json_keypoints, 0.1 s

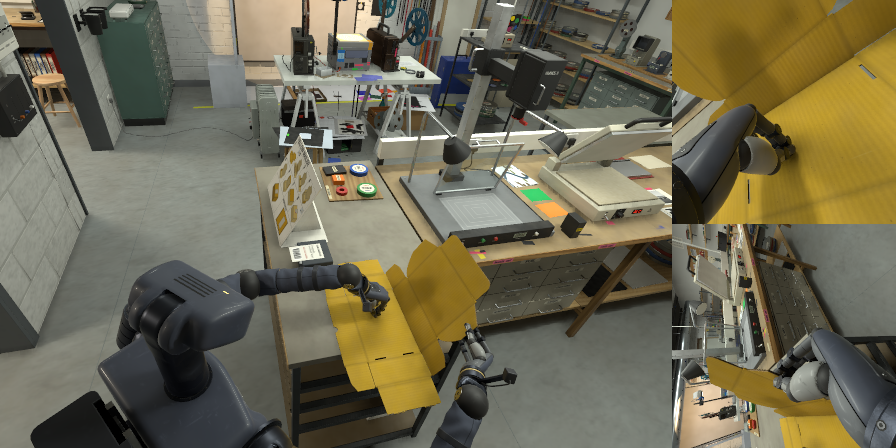R 682 -302 1022, 64 75 15, 68 -46 -57, 0, tips 14 38 124, 21 49 125, 4 52 125, -13 53 122, -28 52 110. L 639 -29 877, 1 0 -100, -87 49 -1, 0, tips 14 -48 122, 22 -48 125, 7 -49 124, -12 -51 122, -27 -53 110. Base. Camera -61 -377 1860, 61 48 -63, 66 -75 8
{"right": {"points": [605.1, -391.9, 1003.2, 675.3, -297.1, 1027.4, 688.8, -306.3, 1015.9], "thumb": [13.9, 38.3, 124.4], "index": [20.7, 48.9, 124.7], "middle": [3.6, 52.1, 125.4], "ring": [-12.6, 53.1, 122.3], "little": [-28.0, 52.0, 109.6]}, "left": {"points": [638.1, -29.1, 996.6, 630.1, -24.3, 876.6, 647.6, -34.0, 876.7], "thumb": [14.2, -47.5, 121.7], "index": [21.7, -48.4, 124.7], "middle": [6.7, -49.1, 124.5], "ring": [-12.5, -51.0, 121.8], "little": [-27.2, -52.7, 109.6]}, "base": [0.0, 0.0, 0.000]}

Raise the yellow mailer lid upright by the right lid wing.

{"right": {"points": [595.3, -382.6, 1008.8, 663.7, -286.7, 1033.7, 678.0, -296.3, 1023.6], "thumb": [20.9, 81.4, 99.4], "index": [17.8, 22.7, 108.6], "middle": [4.3, 45.0, 122.2], "ring": [-11.5, 46.1, 119.4], "little": [-26.7, 48.5, 108.3]}, "left": {"points": [638.6, -29.1, 992.3, 630.0, -24.1, 872.3, 647.6, -33.9, 872.4], "thumb": [21.5, -81.6, 98.6], "index": [18.6, -27.4, 112.5], "middle": [5.1, -38.8, 119.0], "ring": [-12.5, -50.9, 121.8], "little": [-27.1, -52.7, 109.6]}}
